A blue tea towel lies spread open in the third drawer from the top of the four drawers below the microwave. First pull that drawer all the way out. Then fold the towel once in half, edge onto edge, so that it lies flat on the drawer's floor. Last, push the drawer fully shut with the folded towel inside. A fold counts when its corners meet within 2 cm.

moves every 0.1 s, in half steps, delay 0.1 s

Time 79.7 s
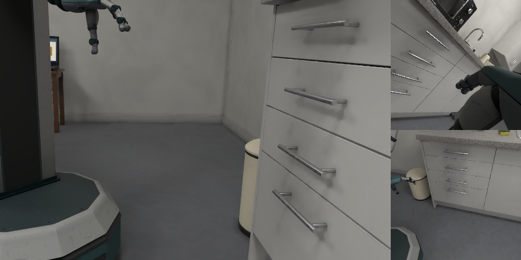C513 R449497459542588477573452450096t515488623i521606624m504606625e457401449

hold
R500502500
R500508500e500508500
R500518500e500518500
R500528500e500528500
R500536500e500536500
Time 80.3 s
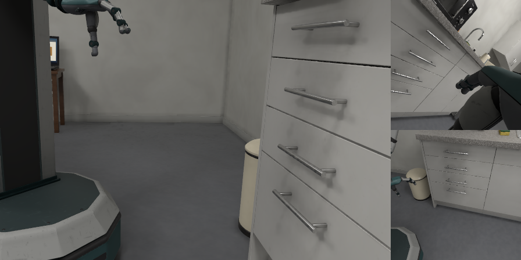C513 R449500459542588477573452450096t515488623i521606624m504606625e457404449

R500544500e500544500
R500550500e498550501
R500552500e498550501
R500546500e498546501
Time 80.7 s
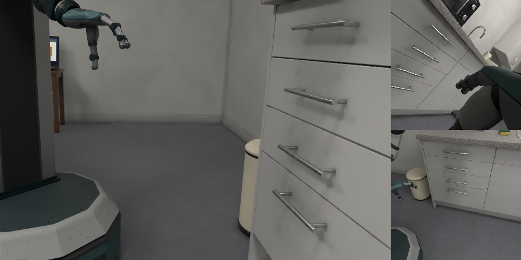C513 R449509459542588477573452450096t515488623i521606624m504606625e457414449

R500542500e500542500
R500542500e500542500
R500540500e500540500
R500538500e500538500
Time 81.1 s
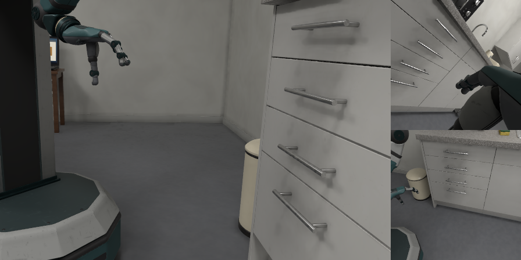C513 R449518459542588477573452450096t515488623i521606624m504606625e457423449

R500538500e500538500
R500538500e500540500
R500542500e500542500
R500540500e500540500
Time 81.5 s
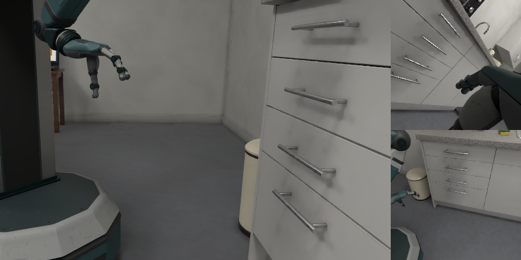C513 R449526459542588477573452450096t515488623i521606624m504606625e457431449

R500538500e500540500
R500542500e500542500
R500544500e500544500
R500542500e500542500
